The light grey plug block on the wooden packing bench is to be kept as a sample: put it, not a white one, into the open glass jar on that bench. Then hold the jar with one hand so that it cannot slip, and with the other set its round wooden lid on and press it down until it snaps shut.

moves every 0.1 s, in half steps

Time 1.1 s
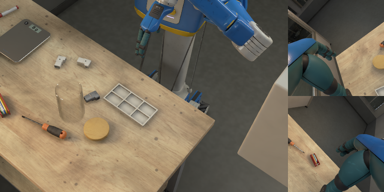C555 R416744526500600500450500413096t515488623i521606624m504606625e417751607 L518743467499600500550500586096t515512623i521394624m504394625e600737467

R504496501t500501500i500499500m500499500 L504498501
R513502497500498500500e500500500
R526510488499492502500t500502501i500498501m500497500e502492507
R545522479499486502500e501494502
R559532470501482504500t500503501i500498501m500499500e497508489
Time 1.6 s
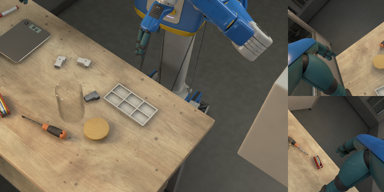C555 R422747522499600500456500410096t515490624i521603625m504604625e417750608 L518743468499600500550500586096t515512623i521394624m504394625e600737467

R572544463501478504500t500505501i500496501e492524473
R579552458499474504500t500510502i500494501m500498500
R581558457499472504500t500503500i500496500m500495500
R578560460501472504500t500501499i500498499m500495500
R574562463501472504500t500501499i500498499m500495500
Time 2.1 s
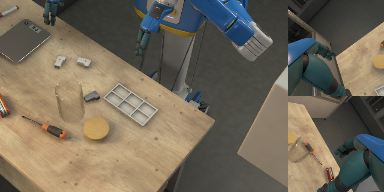C555 R442762512495600500478499402086t515497624i521597625m504599625e416756600 L518743467499600500550500586096t515512623i521394624m504394625e600737467

R571564465499472504500t500503500i500498500m500498500
R564566467499472504500t500513501i500492501m500495500
R560568468501472504500t500505501i500496501m500498500
R557568471501472504500t500511500i500492500m500496500
R555572473499470502500t500499499i500499499m500495500
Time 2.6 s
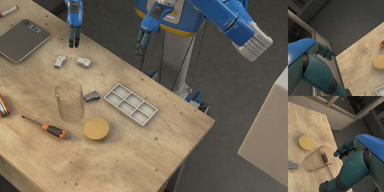C555 R457781503491600499504499400068t515508625i521588626m504594625e416766590 L518743467499600500550500586096t515512623i521394624m504394625e600737467

R548570475499472504500t500500499i500499499m500495500
R542572480499472504500m500499500
R536574482501472504500t500509500i500493500m500498500
R531576485501472504500t500503500i500495500m500495500
R528580487499472504500
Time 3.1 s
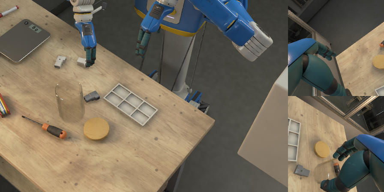C555 R467801498488599497529500404059t515511624i521584625m504587625e417777586 L518743467499600500550500586096t515512623i521394624m504394625e600737467

R524580488499476504500t499500500i500499500m500499500
R518582488499478504500t500505500i500496500m499500500e513554497
R512584485498480501500t500499500i500499500m500499500e515552500
R508584484498480501500t500503500i500497500m500497500e506518502
R505582483497480503500t500498500i500501500m500496500e490458497
